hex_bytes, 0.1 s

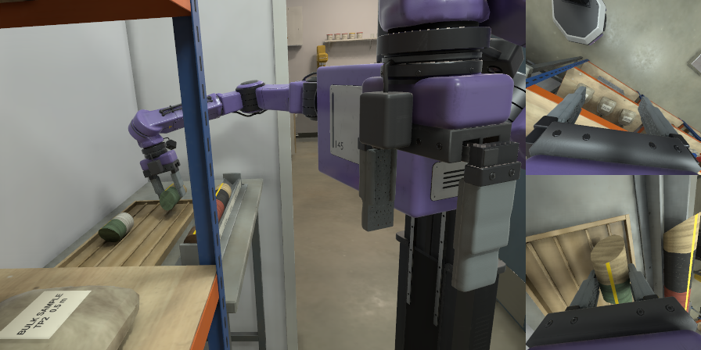R -283 337 1041, 24 97 -1, 96 -24 -11, 51. L 115 133 270, 0 100 0, 33 0 -94, 94. Base. Camera 403, -1 27 96, 100 5 0

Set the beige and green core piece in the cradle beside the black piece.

81D8107D38338068D690F800800800800800800000800800800
